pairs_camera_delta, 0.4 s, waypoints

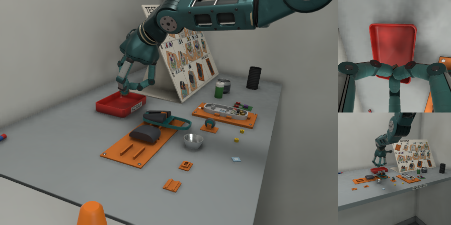R -110 -62 787, -35 82 45, 55 57 -61, 4, tips 0 -13 138, 6 3 134, -10 6 137. Base. Camera 307, 8 -92 -38

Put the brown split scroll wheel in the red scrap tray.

position x=-13 y=+22 z=+13 rotation rx=+0.1 ry=+0.0 rz=+0.1 grip=-4 thumb thumb_x=+0 thumb_y=+4 thumb_z=-3 index index_x=-1 index_y=+0 index_z=+0 middle middle_x=+4 middle_y=-4 middle_z=-3
